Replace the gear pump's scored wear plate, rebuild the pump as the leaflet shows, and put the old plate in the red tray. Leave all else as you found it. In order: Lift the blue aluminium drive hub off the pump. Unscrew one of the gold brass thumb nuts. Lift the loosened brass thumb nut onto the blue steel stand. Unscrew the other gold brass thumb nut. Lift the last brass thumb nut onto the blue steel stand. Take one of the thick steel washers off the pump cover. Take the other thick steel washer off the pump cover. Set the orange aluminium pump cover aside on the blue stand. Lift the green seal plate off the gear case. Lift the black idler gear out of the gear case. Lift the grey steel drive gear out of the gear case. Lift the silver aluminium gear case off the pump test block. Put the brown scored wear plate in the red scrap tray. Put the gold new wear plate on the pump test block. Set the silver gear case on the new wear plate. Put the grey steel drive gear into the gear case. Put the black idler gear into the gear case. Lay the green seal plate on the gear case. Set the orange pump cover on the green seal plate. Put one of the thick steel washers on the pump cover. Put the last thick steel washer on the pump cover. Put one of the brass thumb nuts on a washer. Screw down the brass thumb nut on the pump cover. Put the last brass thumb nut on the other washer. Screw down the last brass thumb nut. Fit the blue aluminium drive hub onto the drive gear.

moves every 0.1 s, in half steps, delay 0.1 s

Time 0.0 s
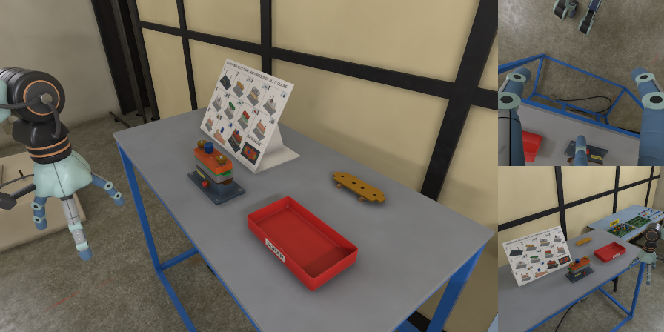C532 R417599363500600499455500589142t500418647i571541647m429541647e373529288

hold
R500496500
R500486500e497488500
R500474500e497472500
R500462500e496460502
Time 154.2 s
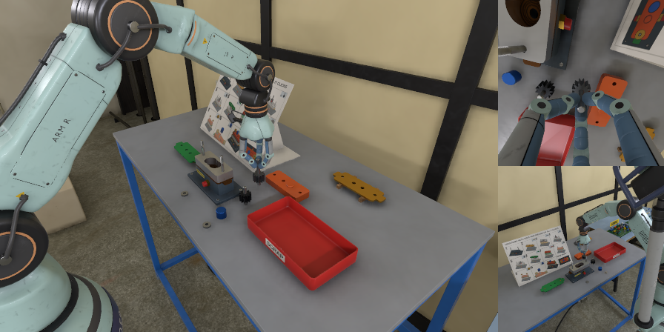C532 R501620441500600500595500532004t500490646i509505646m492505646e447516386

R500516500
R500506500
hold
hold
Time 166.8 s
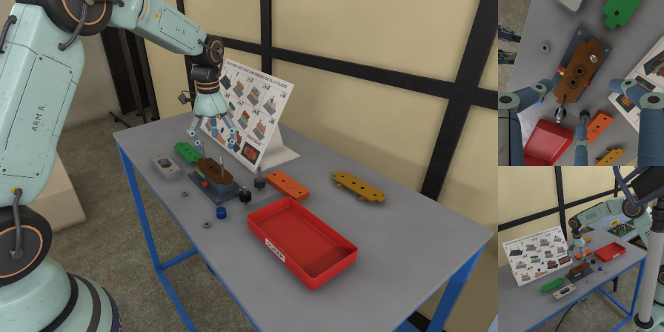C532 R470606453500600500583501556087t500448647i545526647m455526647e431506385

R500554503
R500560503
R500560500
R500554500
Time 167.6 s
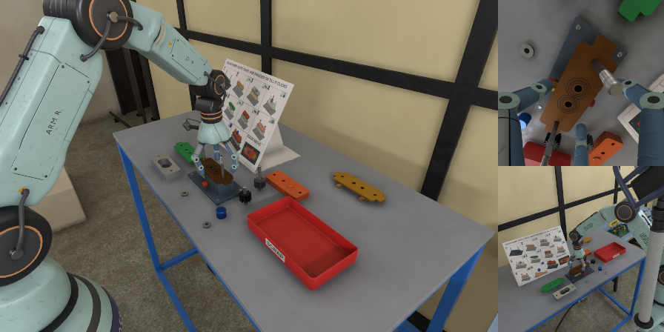C532 R470627453499600499583501556087t500448647i545526647m455526647e435513392

hold
hold
Rt500506500i495497500m505497500
Rt500512500i490494500m510494500
Rt500512500i490494500m510494500
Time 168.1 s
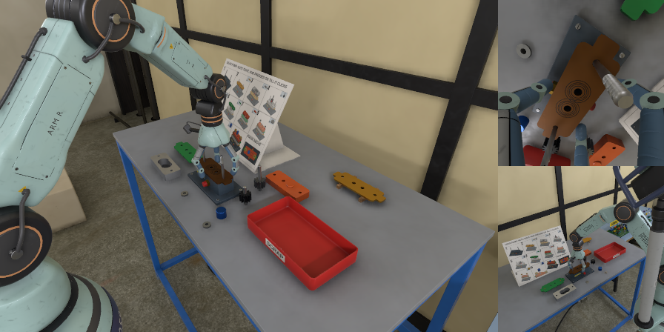C532 R470628453500600499583501556082t500451647i543525647m457525647e435513393

Rt500499500i490494500m510494500
Rt500503499i498498499m501498499
Rt500508498i496496499m503496499
Rt500512498i497496498m503495498
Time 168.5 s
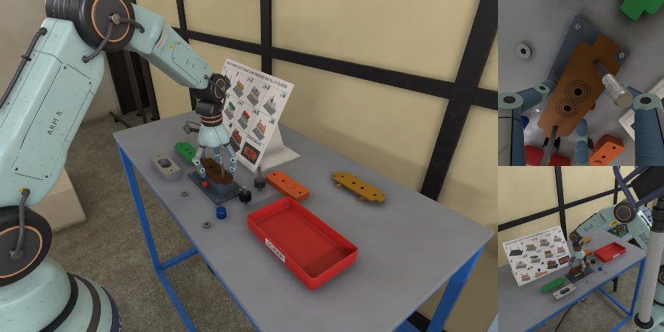C532 R470628453500600500583501556071t500453647i535521647m465522647e435513393

Rt500513498i495494499m506494499
Ri495493499m505493499
Rt500511499
Ri496493499
hold
Rt500511498i497492499m503492499
R500496500
R500488500
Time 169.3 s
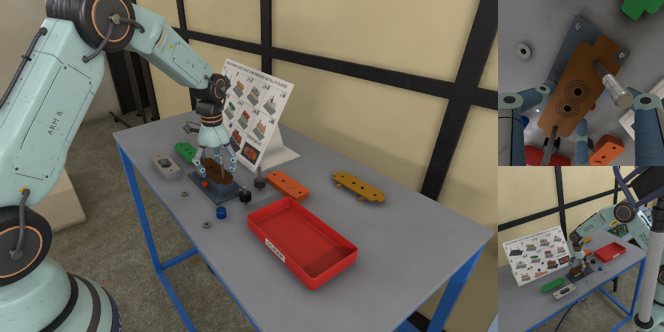C532 R470628453500600499583501556068t500454647i534521646m466521646e435513393

R500474500
R500456500
R499446499i499492499m501492499
R499440499
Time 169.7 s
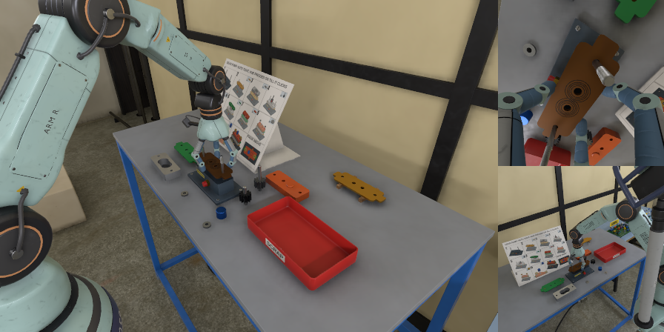C532 R470620453500600500583500556068t500453647i534520646m466521646e433510390

R500438500
R500440500
R500452500
R500468500
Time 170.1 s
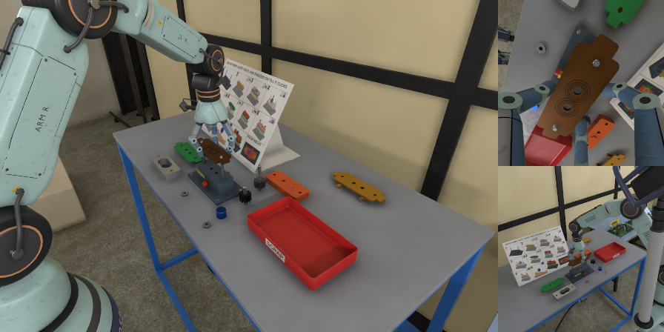C532 R470608453500600500583500556068t500453647i534520647m466520646e431506386

R500482500
hold
hold
R499498499
hold
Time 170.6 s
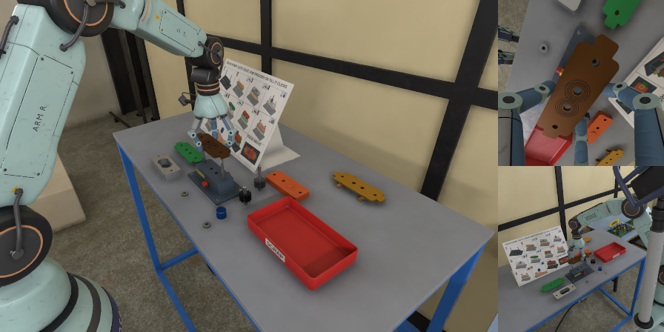C532 R470606453500600500583500556068t500453647i534520647m466520646e430506385

R501492496
R507484493
R518482478
R536486457
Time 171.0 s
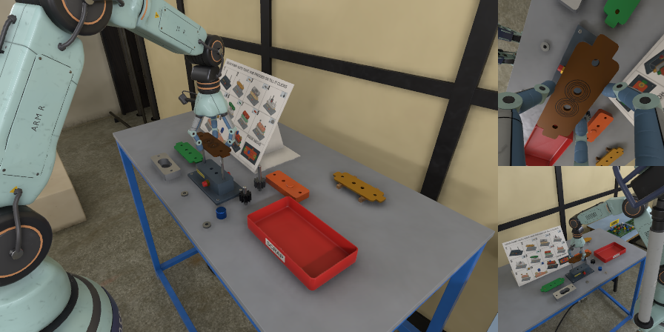C532 R471604452500600500583500556068t500453647i534520647m466520646e430505384

R554492438
R564496428
R566500422
R566502422
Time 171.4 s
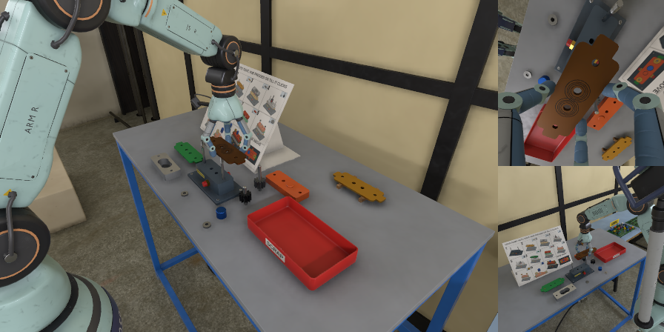C532 R484603436499600500583501556068t500453647i534520647m466520646e434502376

R565506421
R566512422
R565520424
R564532425
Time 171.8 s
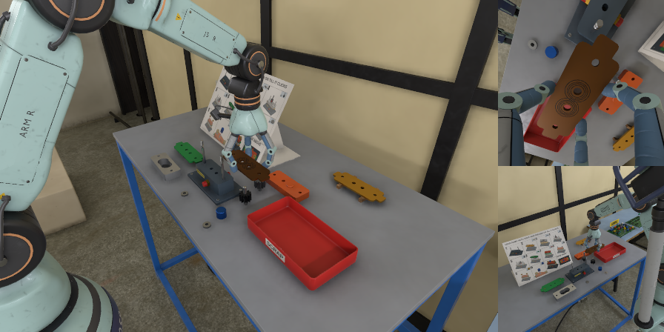C532 R499606419499600500583501556068t500453647i534520647m466520646e439503371

R561538428
R559540429499502501500
R561540431
R559542429
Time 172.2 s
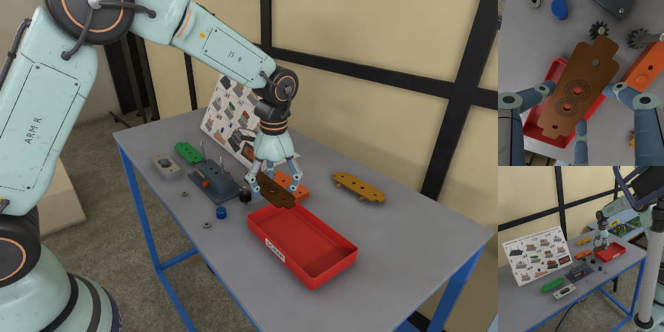C532 R512615404498600500583502555068t500453647i534520647m466520646e448507368

R557540432
R552534439
R541528451
R528518465
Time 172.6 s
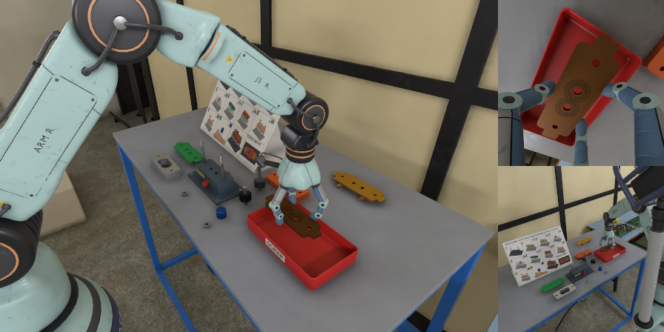C532 R523623391498600500584502555068t500453647i534520647m466520646e457512364

R514508483
R506500494
hold
hold
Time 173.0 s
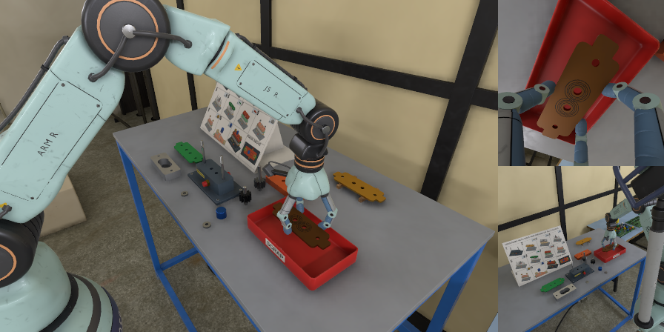C532 R525625389498600500584501555068t500453647i534520647m466520646e458513363

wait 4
R499496501
hold
hold
hold
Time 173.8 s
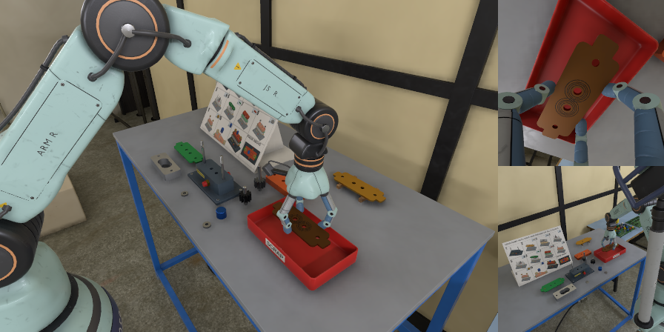C532 R525624389498600500584501555068t500453647i534520647m466520646e458513363

R500508500
R500520500
R499532501500500503500
R499540501
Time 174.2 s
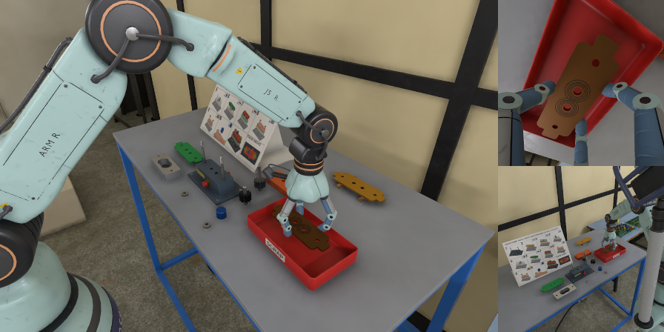C532 R525629389498600500584502555068t500453647i534520647m466520646e460515364

R500542500500500500500
R499536499
R499522499
R500512500t500509499i498495499m502495499
